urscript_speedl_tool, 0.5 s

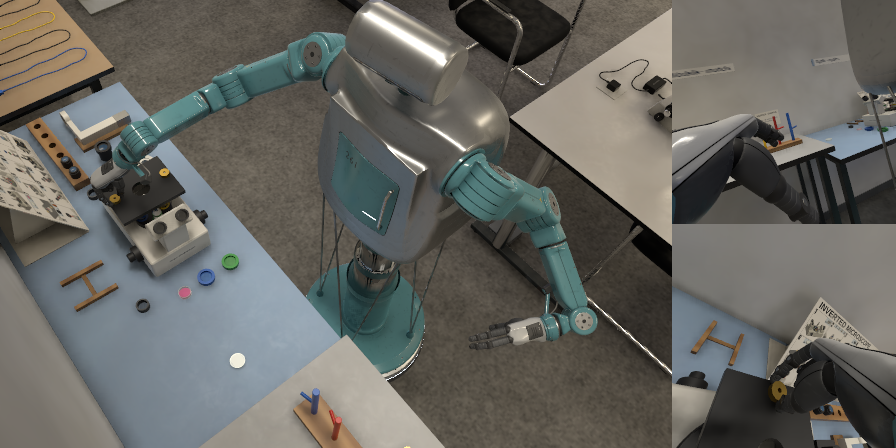R -510 1292 899, -1 100 0, -97 -1 -23, 3, tips 2 33 125, 27 58 126, 6 45 69. L 438 1320 552, -72 67 15, 63 55 54, 96, tips 15 12 123, 21 -106 124, 4 -106 125. Base. Camera 1471, 5 84 54, 100 -6 0

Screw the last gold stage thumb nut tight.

speedl(in_tool([0.000, 0.000, 0.000, 0.00, 0.00, 0.00]), a=5) # right
rq_move(255) # right
set_thumb([0.015, -0.003, -0.004]) # right
set_index([-0.014, 0.006, -0.002]) # right
set_middle([0.000, 0.000, 0.000]) # right
speedl(in_tool([0.000, 0.000, 0.000, 0.00, 0.00, 0.00]), a=5) # left
rq_move(0) # left
set_thumb([0.000, 0.000, 0.000]) # left
set_index([0.000, 0.000, 0.000]) # left
set_middle([0.000, 0.000, 0.000]) # left
set_base([0.000, 0.000, 0.000])
